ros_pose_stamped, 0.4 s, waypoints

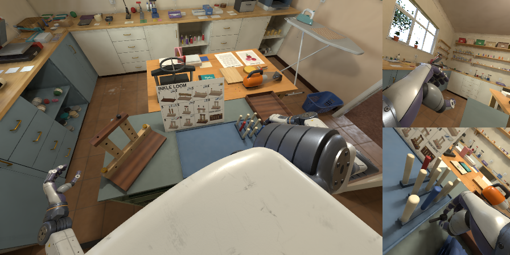R 185 -719 915, 10 6 -99, 99 0 10, 9, tips 15 30 124, 16 63 125, 7 44 66, -10 42 59, -21 41 53. L 581 290 1007, 68 -67 -31, -70 -46 -55, 46, tips 15 -16 124, 20 -77 125, 4 -77 125, -13 -78 121, -28 -80 109. Base. Camera 107 -43 1610, 45 -34 -83, -61 -79 0
right_pose: {position: {x: 0.1849, y: -0.7188, z: 0.9152}, orientation: {x: 0.704, y: 0.708, z: 0.059, w: 0.013}}
right_gripper: {position: 0.0088}
right_thumb: {thumb_x: 0.0152, thumb_y: 0.0300, thumb_z: 0.1243}
right_index: {index_x: 0.0156, index_y: 0.0633, index_z: 0.1254}
right_middle: {middle_x: 0.0065, middle_y: 0.0444, middle_z: 0.0655}
right_ring: {ring_x: -0.0102, ring_y: 0.0416, ring_z: 0.0587}
right_little: {little_x: -0.0214, little_y: 0.0409, little_z: 0.0525}
left_pose: {position: {x: 0.5806, y: 0.2901, z: 1.0065}, orientation: {x: 0.621, y: -0.519, z: 0.585, w: 0.049}}
left_gripper: {position: 0.0461}
left_thumb: {thumb_x: 0.0150, thumb_y: -0.0162, thumb_z: 0.1243}
left_index: {index_x: 0.0205, index_y: -0.0771, index_z: 0.1255}
left_middle: {middle_x: 0.0038, middle_y: -0.0774, middle_z: 0.1250}
left_ring: {ring_x: -0.0127, ring_y: -0.0777, ring_z: 0.1212}
left_little: {little_x: -0.0275, little_y: -0.0802, little_z: 0.1088}
base: {forward: 0.0000, left: 0.0000, turn_left: 0.000}

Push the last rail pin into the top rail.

right_pose: {position: {x: 0.1852, y: -0.7165, z: 0.9894}, orientation: {x: 0.704, y: 0.708, z: 0.059, w: 0.013}}
right_gripper: {position: 0.0000}
right_thumb: {thumb_x: 0.0153, thumb_y: 0.0355, thumb_z: 0.1231}
right_index: {index_x: 0.0157, index_y: 0.0566, index_z: 0.1235}
right_middle: {middle_x: 0.0065, middle_y: 0.0445, middle_z: 0.0658}
right_ring: {ring_x: -0.0105, ring_y: 0.0419, ring_z: 0.0587}
right_little: {little_x: -0.0209, little_y: 0.0409, little_z: 0.0524}
left_pose: {position: {x: 0.5807, y: 0.2901, z: 1.0065}, orientation: {x: 0.621, y: -0.519, z: 0.585, w: 0.049}}
left_gripper: {position: 0.0463}
left_thumb: {thumb_x: 0.0149, thumb_y: -0.0163, thumb_z: 0.1243}
left_middle: {middle_x: 0.0038, middle_y: -0.0777, middle_z: 0.1252}
left_ring: {ring_x: -0.0128, ring_y: -0.0774, ring_z: 0.1212}
left_little: {little_x: -0.0278, little_y: -0.0799, little_z: 0.1096}
base: {forward: 0.0000, left: 0.0001, turn_left: 0.000}
